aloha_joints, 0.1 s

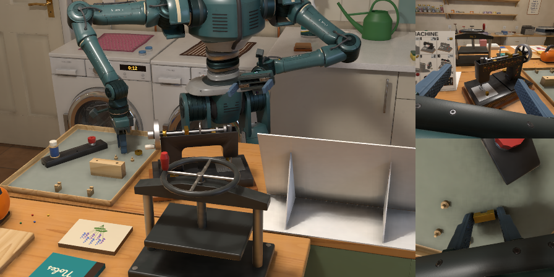R joints 45 98 -91 115 -107 46 -66, 237 -467 19, 0 0 -100, -100 -1 0, 42. L joints 65 27 -106 124 -35 -63 -95, 414 -72 229, 76 -64 -6, -64 -74 -21, 110. Torso joints 507. Base. Camera 2088 -742 888, -87 27 -42, 31 95 -3
[1.132, 0.473, -1.845, 2.169, -0.604, -1.091, -1.654, 1.00, 0.790, 1.711, -1.595, 2.016, -1.875, 0.808, -1.157, 0.38, 0.507, 0.000, 0.000, 0.000]

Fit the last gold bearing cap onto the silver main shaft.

[1.132, 0.473, -1.845, 2.169, -0.604, -1.091, -1.654, 1.00, 0.787, 1.706, -1.597, 2.011, -1.879, 0.804, -1.154, 0.38, 0.507, 0.000, 0.000, 0.000]
